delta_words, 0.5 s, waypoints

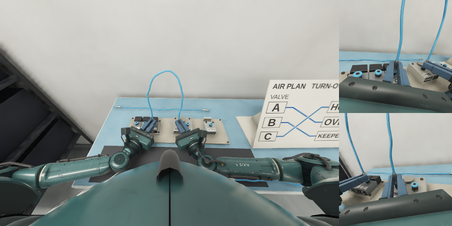R 45 424 321, -40 3 92, 92 0 40, 10. L -81 423 324, 44 6 90, 90 1 -44, 10. Base. Head 0 48. Camera 497, 0 74 67, 100 0 0

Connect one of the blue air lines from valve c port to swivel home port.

R left 1 down 5 away 2 tipnear 1 ccw 1 close 10 L right 1 near 1 tipaway 0 close 10 B500500500 E502500
